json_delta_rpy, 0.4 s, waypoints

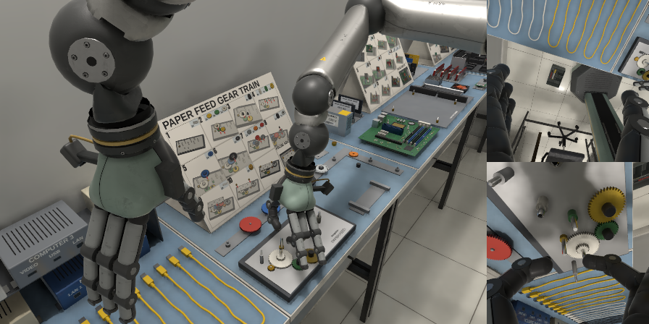R 457 24 864, 10 26 -96, -85 53 5, 32, tips 0 -26 128, 23 102 130, 0 24 131, -23 102 129. L 474 341 1120, 0 0 -100, 0 -100 0, 126, tips 0 76 145, 23 -74 147, 0 -74 147, -23 -74 147. Base. Camera 233 533 1426, 44 -71 -55, -87 -49 -5

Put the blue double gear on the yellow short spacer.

{"right": {"position": {"x": 11.3, "y": -14.8, "z": 18.1}, "rotation": {"roll": 0.1, "pitch": 0.0, "yaw": -0.7}, "grip": 0.26, "thumb": {"thumb_x": 0.0, "thumb_y": 0.1, "thumb_z": 0.1}, "index": {"index_x": 0.0, "index_y": 0.2, "index_z": -0.2}, "middle": {"middle_x": 0.0, "middle_y": 0.0, "middle_z": -0.7}, "ring": {"ring_x": 0.0, "ring_y": -0.1, "ring_z": 0.1}}, "left": {"position": {"x": 0.0, "y": 0.2, "z": 0.0}, "rotation": {"roll": 0.1, "pitch": -0.1, "yaw": 0.0}}, "base": {"forward": -0.4, "left": 0.5, "turn_left": 0.0}}
